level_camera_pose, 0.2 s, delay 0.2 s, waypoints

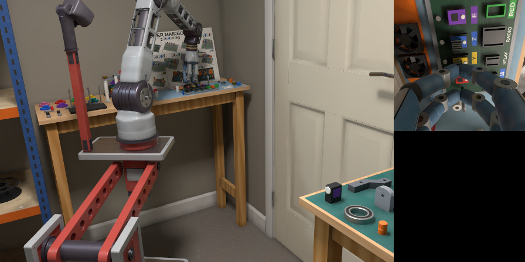R -59 368 1927, -12 99 -5, 38 0 -93, 0, tips 18 -6 146, 18 6 146, -18 6 146, -18 -6 146. Base. Camera 1272, -2 32 95, 100 6 0
R485592732488599495538500407000t500500500i500500500m500500500r500500500 B500500500

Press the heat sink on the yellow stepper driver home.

R485595731488599494542500409000t500519489i500472483m500474484r500526484
